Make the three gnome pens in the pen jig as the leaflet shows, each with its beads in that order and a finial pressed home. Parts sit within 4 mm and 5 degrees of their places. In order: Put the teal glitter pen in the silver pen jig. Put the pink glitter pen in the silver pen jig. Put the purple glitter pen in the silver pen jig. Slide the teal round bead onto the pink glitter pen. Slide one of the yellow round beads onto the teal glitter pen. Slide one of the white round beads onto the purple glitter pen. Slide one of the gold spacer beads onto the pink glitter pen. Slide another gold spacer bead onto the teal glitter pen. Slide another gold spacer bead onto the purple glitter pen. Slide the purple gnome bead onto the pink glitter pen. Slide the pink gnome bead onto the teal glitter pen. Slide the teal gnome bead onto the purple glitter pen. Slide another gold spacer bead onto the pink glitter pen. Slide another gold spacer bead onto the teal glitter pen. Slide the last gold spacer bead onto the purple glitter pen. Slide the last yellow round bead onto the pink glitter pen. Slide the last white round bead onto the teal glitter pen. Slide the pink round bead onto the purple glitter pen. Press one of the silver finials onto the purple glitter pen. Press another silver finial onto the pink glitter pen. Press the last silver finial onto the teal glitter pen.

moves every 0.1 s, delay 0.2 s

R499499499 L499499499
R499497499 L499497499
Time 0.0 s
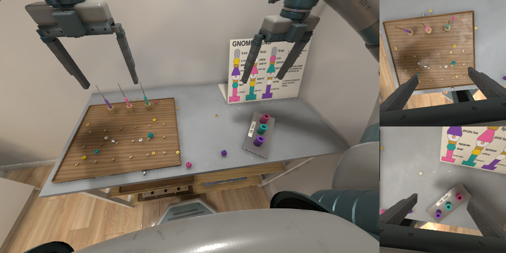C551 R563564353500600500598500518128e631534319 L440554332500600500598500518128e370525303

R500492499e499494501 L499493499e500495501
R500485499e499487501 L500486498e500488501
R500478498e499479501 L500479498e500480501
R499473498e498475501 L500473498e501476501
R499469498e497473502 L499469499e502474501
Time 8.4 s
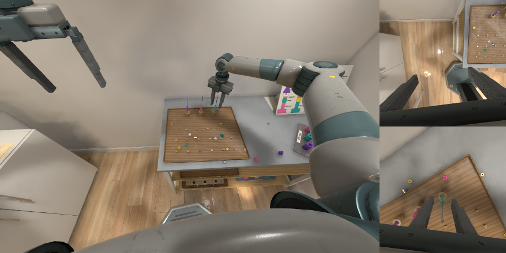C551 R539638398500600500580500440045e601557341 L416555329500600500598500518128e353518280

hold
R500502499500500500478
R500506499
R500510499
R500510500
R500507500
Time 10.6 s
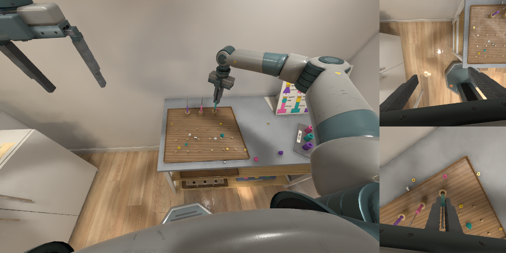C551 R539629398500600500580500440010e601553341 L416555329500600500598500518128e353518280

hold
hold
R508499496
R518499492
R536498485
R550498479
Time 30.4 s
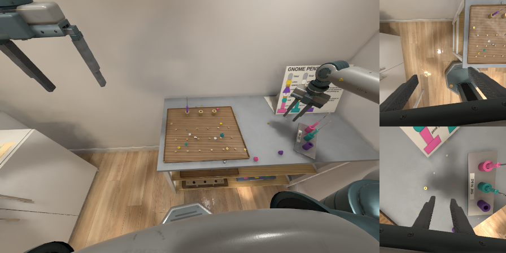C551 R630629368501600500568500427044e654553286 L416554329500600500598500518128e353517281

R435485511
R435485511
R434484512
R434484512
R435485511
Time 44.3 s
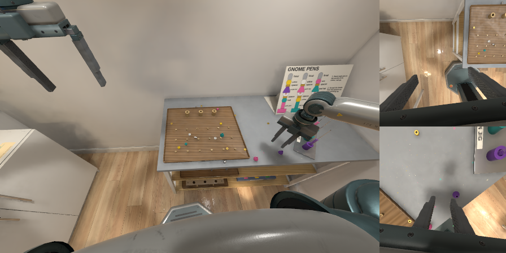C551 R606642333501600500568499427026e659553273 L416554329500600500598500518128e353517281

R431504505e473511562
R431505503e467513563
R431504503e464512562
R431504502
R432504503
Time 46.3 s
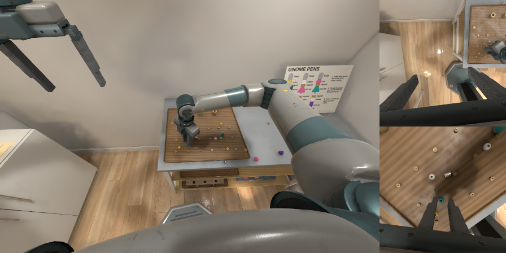C551 R493651339500600499568499427027e577575346 L416554329500600500598500518128e354517280

hold
hold
hold
hold
R503500499
hold
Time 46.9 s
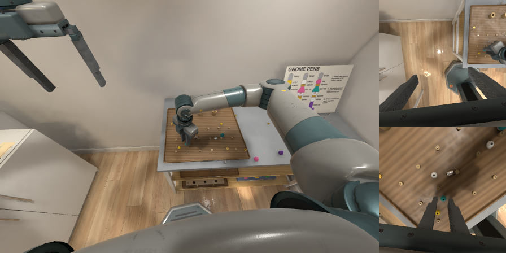C551 R492651340500600500568500427027e577575346 L416554329500600500598500518128e353517280

hold
hold
R501506499
R501512500
R502515500
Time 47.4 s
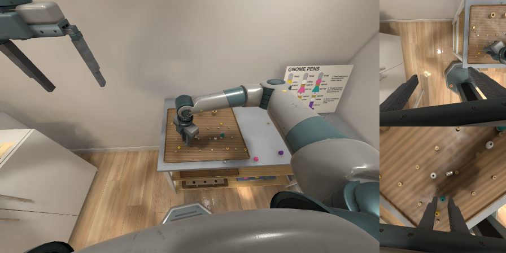C551 R493652340500600500568500427027e577576346 L416554329500600500598500518128e353517280

R501513500
R501508499
hold
hold
R501500499500500500486
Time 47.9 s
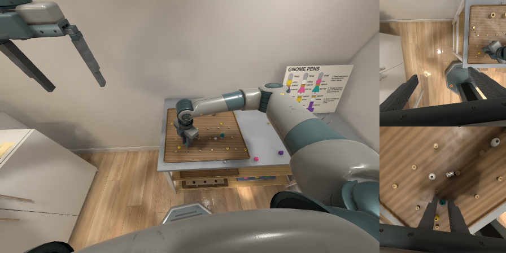C551 R493657340500600500568500427027e577579345 L416554329500600500598500518128e353517280

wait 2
R501499499
R501498499500500500496
R501493500e499493502
R500488500
R500484500
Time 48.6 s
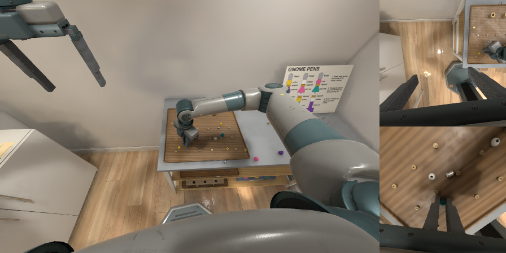C551 R493657340500600499568500427015e577578345 L416554329500600500598500518128e353517280

R501484499
R501488499
hold
hold
hold
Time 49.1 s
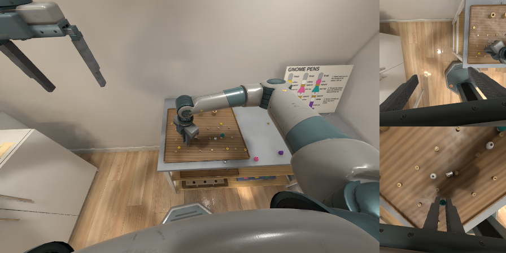C551 R493651340500600500568500427015e577575346 L416554329500600500598500518128e353517281

R509497500
R520494501501501500500
R538491503501503500500
R552489505500504500500
R563486507499505500500
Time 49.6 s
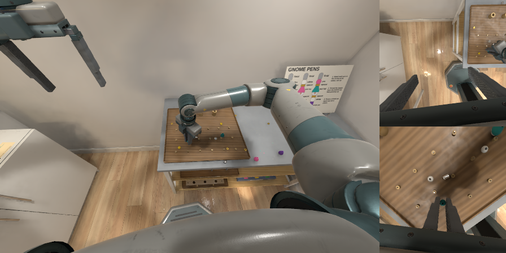C551 R499650340500600500567500426015e584573345 L416555329500600500598500518128e354517280

R567484507499505500500
R567484507500506500500
R565485506500506499500e560482470
R565485505500505499500e556481467
R566485505500505499500e556482462
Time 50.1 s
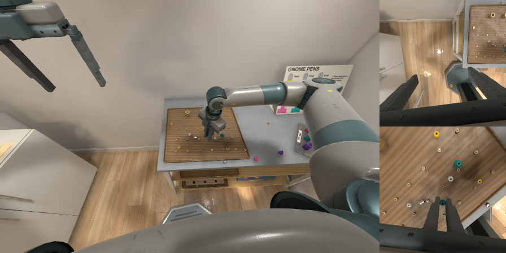C551 R528643344499600500561501421015e612567334 L416554329500600500598500518128e353517280

R567485506500505499500e552484459
R567484508500506499500e548486457
R565483508500505499500e543486457
R565483508500505500500e540486455
R565484508500505500500e536487455
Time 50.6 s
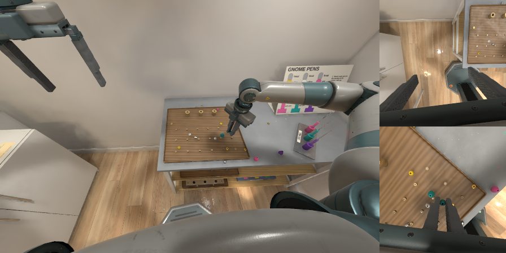C551 R558637347500600500554500416015e636559314 L416554329500600500598500518128e353517281

R566486508500506499500e531488457
R565487508500506499500
R564487508500506499500
R564487508500505499500
R565486508500505499500
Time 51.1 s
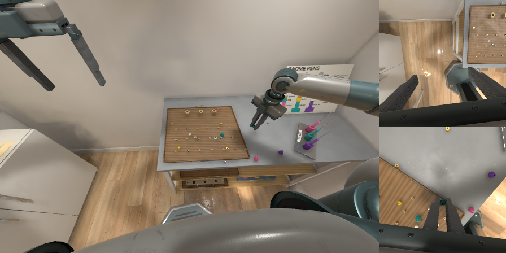C551 R590629352499600500546500411015e650553294 L416554329500600500598500518128e353517281

R566484507500505499500
R566483506500506499500
R566482506500506499500
R565483506500505499500
R565484507501505499500
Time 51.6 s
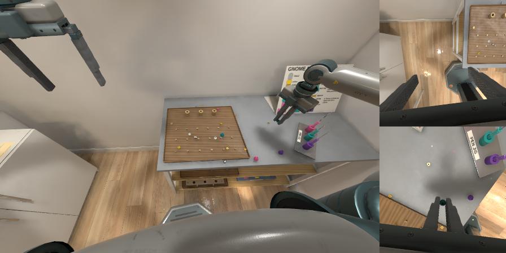C551 R618623355499600499539500408015e657551279 L416554329500600500598500518128e353517281

R564484507501505499500
R564483507500506499500
R564483507500506499500
R565483508500505499500
R565484510500505499500
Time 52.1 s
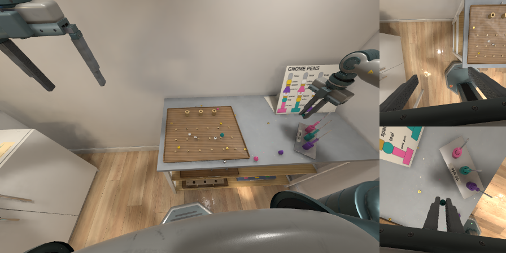C551 R650615359499600499530500405015e658550274 L416554329500600500598500518128e353517281

R565484510500505498500e495497516
R561487508501505498500e494496519
R545495505501504498500e495498515
R527503503e496501511
R512505501e497502507
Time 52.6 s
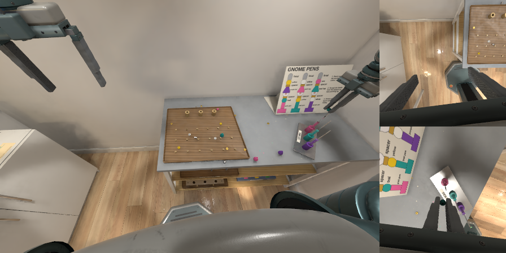C551 R675612362499600500524500403015e656550279 L416555329500600500598500518128e352518281

Re498501505
hold
hold
hold
hold
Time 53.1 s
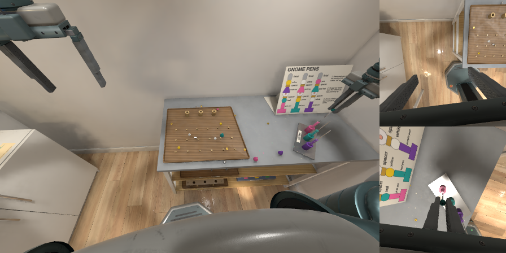C551 R678613363500600500523500403015e656550280 L416555329500600500598500518128e352518281

R498498499
R497498499
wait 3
R499499498
R500501498
R500503498
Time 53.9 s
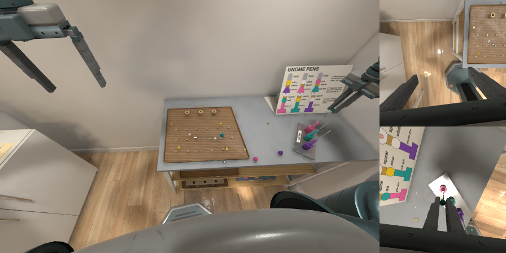C551 R678613363500600500523500403015e656550280 L416555329500600500598500518128e352518281

R500505498
R499506499
R499509499
R499516499
R499523498
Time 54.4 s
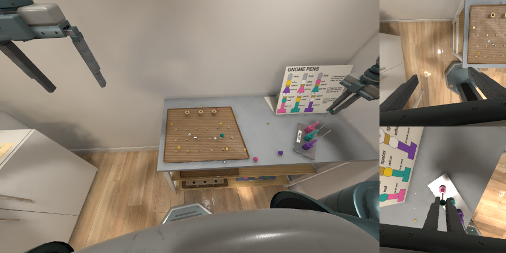C551 R678616363500600500523500403015e656551280 L416555329500600500598500518128e352518281

R499527499
R499527499
R499528500
R499527499
R499520499
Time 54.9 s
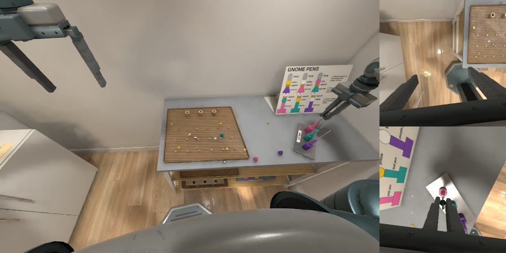C551 R678630363500600500523500403015e656553281 L416555329500600500598500518128e352518281

R499511499
R499504499
hold
hold
hold
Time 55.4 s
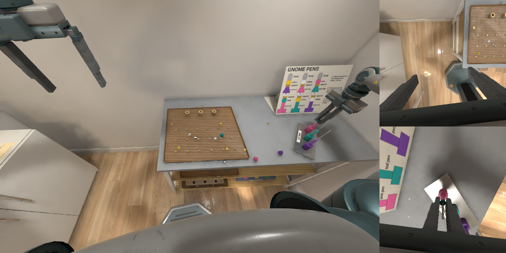C551 R678635363500600500523500403015e656554281 L416555329500600500598500518128e352518281

R499498499500500500523
hold
hold
hold
R496498498
R488497496
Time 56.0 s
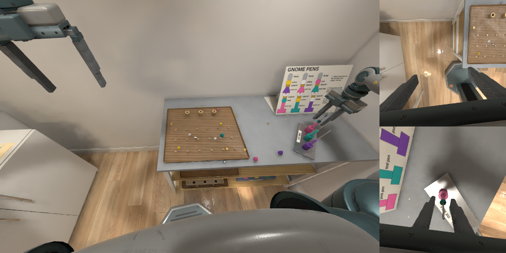C551 R678635363500600500523500403038e656554281 L416555329500600500598500518128e352518281

R475498495
R459500496
R447503500
R440505504
R438507507
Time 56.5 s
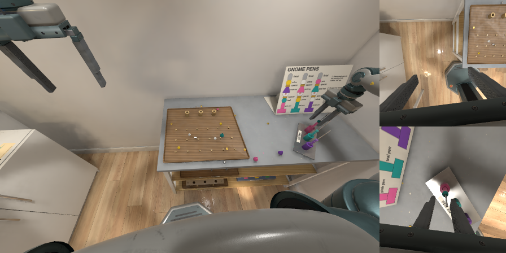C551 R668635362500600500523500403038e657553278 L416555329500600500598500518128e352518281

R438508507e494502516 Le502500502
R438508507500500501488e493502520
R437507507
R436507505
R435508505
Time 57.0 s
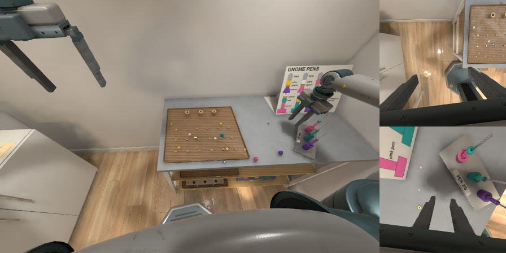C551 R640638366501600500523500403026e655554284 L416554329500600500598500518128e353517281

R436508506
R436508506
R436507506e482505533
R437507506
R437505506
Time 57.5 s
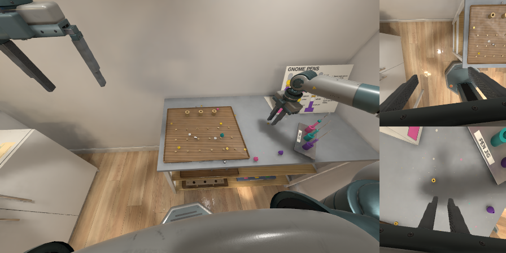C551 R611642369500600500523500403026e649557296 L416554329500600500598500518128e353517281

R437505506
R437506507
R438508507
R438509506
R438508507
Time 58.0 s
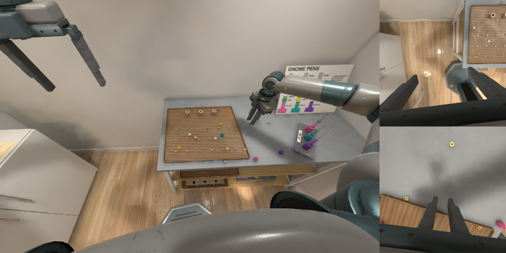C551 R583646372500600500523500403026e638560312 L416554329500600500598500518128e353517281

R438508507e460510537
R439508506e458508536
R447507505
R461504504
R477502502
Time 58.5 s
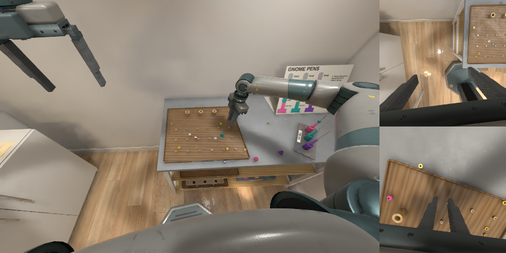C551 R553650376500600500523499403026e621565328 L416554329500600500598500518128e353517280

R490500501
hold
R500499499
hold
hold
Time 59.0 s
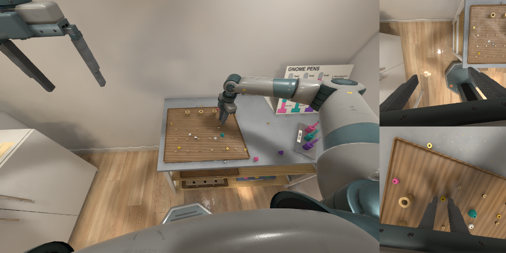C551 R547651377500600500523500403026e617566331 L416554329500600500598500518128e353517280

hold
hold
R501499499
hold
hold
R501499499
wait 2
R501506499
R501512499
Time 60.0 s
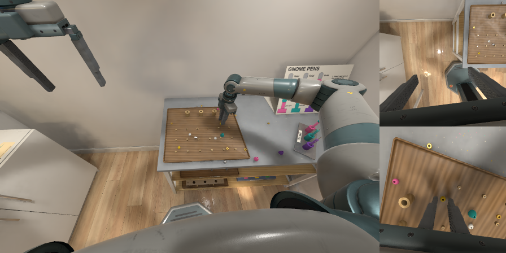C551 R548651377500600500523500403026e617566330 L416554329500600500598500518128e353517280

R502515498
R501513499
R501508499
hold
hold
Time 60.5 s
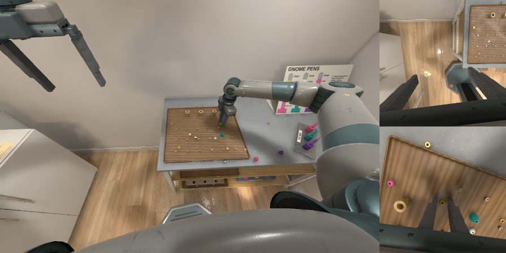C551 R548657377500600500523500403026e617568330 L416554329500600500598500518128e353517280

R500499499500500500486
hold
hold
hold
R500498499
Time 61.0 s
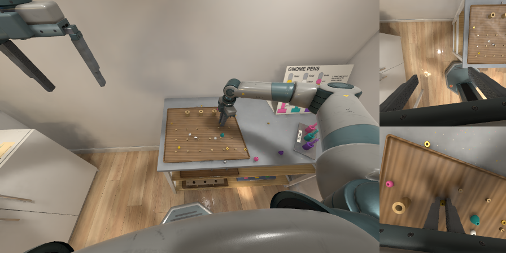C551 R548657377500600500523500403014e617569330 L416554329500600500598500518128e353517280

R500493499
R500488498
R500484498
R500483499
R500488499
R500494499
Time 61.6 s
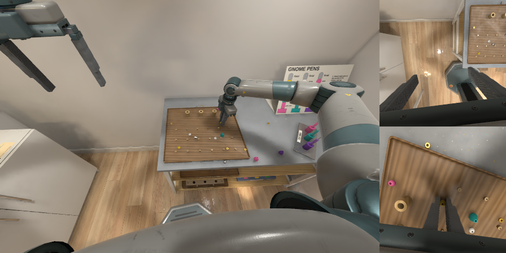C551 R548652376500600500523500403014e618566330 L416554329500600500598500518128e353517280

hold
hold
R508496497
R519492495
R535487492
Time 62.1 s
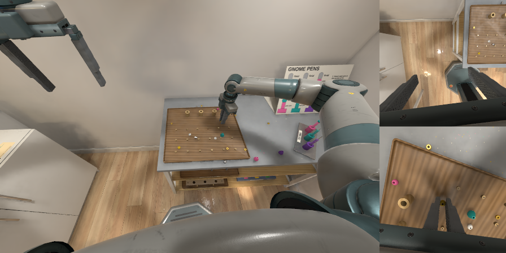C551 R549651376500600500523500403014e618566330 L416554329500600500598500518128e353517280

R547482489
R558479486
R563478484e540484462
R565478483e538484460
R564479484e535485459
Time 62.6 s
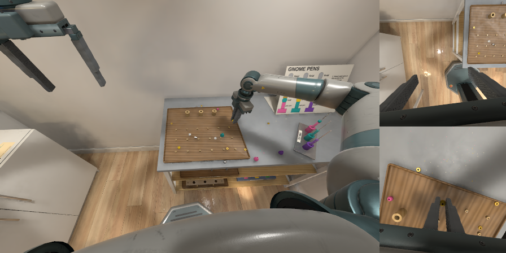C551 R570643371500600500523500403014e634561316 L416554329500600500598500518128e353517280

R563479485e532486459
R563478485
R563478484
R563477483
R562477483
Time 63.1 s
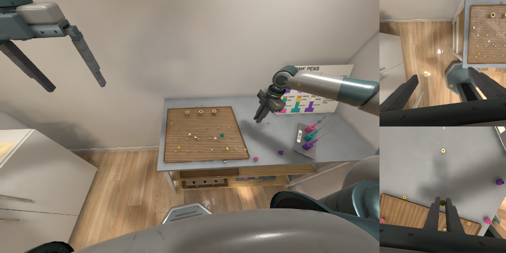C551 R602633364499600500523500403014e649554296 L416554329500600500598500518128e353517281

R562477484
R561477485
R562477484
R562477484
R563478483
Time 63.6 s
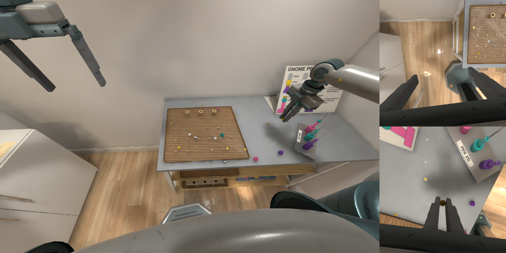C551 R627624358499600500523500403014e657551278 L416554329500600500598500518128e353517281

R563478483
R563478483
R562476484
R558478486
R544488489
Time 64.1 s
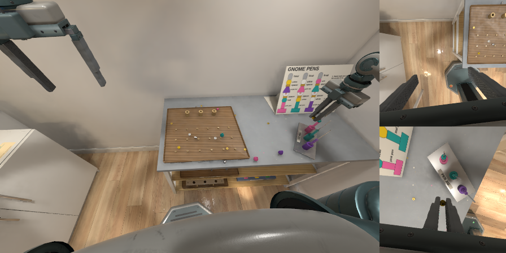C551 R656614351499600500523500403014e660549266 L416554329500600500598500518128e353517281

R527499493
R512503496
R504502498
hold
hold
